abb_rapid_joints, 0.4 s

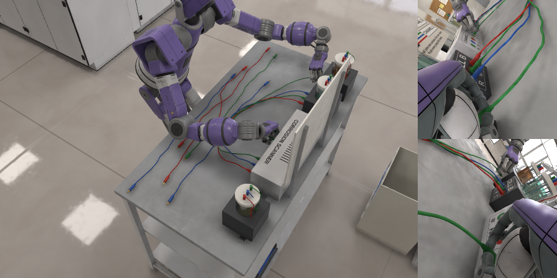R joints 59 25 -18 87 73 -77 -75, 571 -110 42, 36 19 -91, 0 98 20, 0, tips 18 36 106, 19 57 108, 7 45 62, -10 43 56. L joints 64 40 -9 62 89 -88 -101, 571 327 39, 36 -19 -92, -2 98 -21, 0, tips 19 -37 105, 18 -57 108, 6 -44 64, -10 -42 56. Torso joints 432. Base. Camera 964 -1098 1331, -38 51 -78, 82 56 -3
T_ROB_R: MoveAbsJ [59.0,24.6,-18.3,87.2,72.9,-76.8,-75.0], vmax, fine, tool0;
T_ROB_R: g_MoveTo 0.0;
T_ROB_R: Set_thumb [18.4,36.0,105.8];
T_ROB_R: Set_index [19.1,56.7,107.6];
T_ROB_R: Set_middle [6.8,44.8,62.3];
T_ROB_R: Set_ring [-10.0,43.4,55.6];
T_ROB_L: MoveAbsJ [63.7,40.0,-8.5,61.7,88.6,-88.4,-101.2], vmax, fine, tool0;
T_ROB_L: g_MoveTo 0.0;
T_ROB_L: Set_thumb [18.5,-36.8,105.3];
T_ROB_L: Set_index [18.4,-57.0,108.1];
T_ROB_L: Set_middle [6.2,-44.2,63.5];
T_ROB_L: Set_ring [-10.1,-42.5,55.9];
Set_torso [431.6];
Set_base [0.0,0.0,0.0];

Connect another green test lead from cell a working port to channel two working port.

T_ROB_R: MoveAbsJ [53.6,25.3,-16.5,93.5,70.1,-69.3,-79.8], vmax, fine, tool0;
T_ROB_R: g_MoveTo 0.5;
T_ROB_R: Set_thumb [20.1,55.4,94.1];
T_ROB_R: Set_index [23.2,36.6,91.5];
T_ROB_R: Set_middle [6.8,44.8,62.4];
T_ROB_R: Set_ring [-10.0,43.4,55.7];
T_ROB_L: MoveAbsJ [57.3,40.3,-3.8,68.1,89.9,-82.3,-105.5], vmax, fine, tool0;
T_ROB_L: Set_thumb [19.5,-56.8,92.3];
T_ROB_L: Set_index [23.4,-36.0,92.1];
T_ROB_L: Set_middle [6.1,-45.2,62.5];
T_ROB_L: Set_ring [-10.1,-43.5,55.9];
Set_base [-0.1,-0.2,0.0];
